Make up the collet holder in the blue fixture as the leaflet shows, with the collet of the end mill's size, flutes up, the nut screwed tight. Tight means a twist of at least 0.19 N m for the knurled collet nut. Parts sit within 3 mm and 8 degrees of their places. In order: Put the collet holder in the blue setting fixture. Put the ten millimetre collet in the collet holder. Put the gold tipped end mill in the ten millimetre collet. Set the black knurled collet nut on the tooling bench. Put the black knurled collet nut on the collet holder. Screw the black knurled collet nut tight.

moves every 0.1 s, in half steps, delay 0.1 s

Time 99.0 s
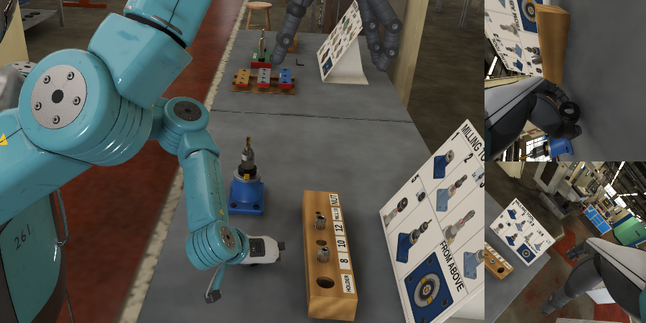C528 R527538389500600500600500502096t515488623i521606624m504606625e467544357 L511664456485565575402500480054t515487625i521419625m504418626e474603478

L501502498506500502500t500501500
hold
hold
hold
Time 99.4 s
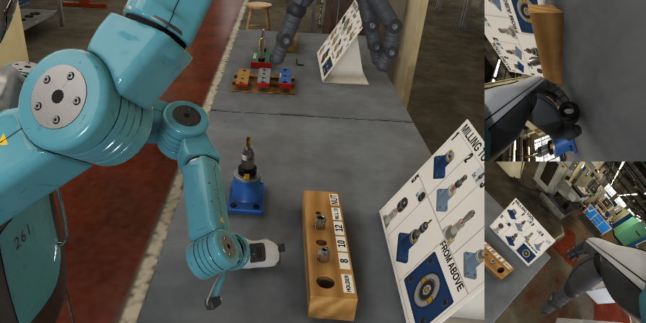C528 R527538389500600500600500502096t515488623i521606624m504606625e467544357 L511665456484561577402500480055t515488624i521419625m504418626e474604476

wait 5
L500498500t500499500i500501500m500501500
L502498501t500494500i500504500m500502500
Lt500498500i500502500m500503500
Lt500496500i500502500
Lt500490499i500507500m500505499
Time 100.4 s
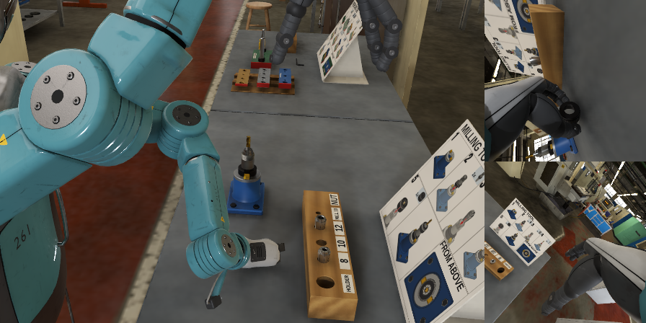C528 R527538389500600500600500502096t515488623i521606624m504606625e467544357 L511664456484561577402500480049t515485625i521422625m504421626e474604477

Lt500498500i500501500m500501500
Lt500493499i500505499m500504499
Lt501489498i500508499m500505499
Lt501483496i500512498m500507498
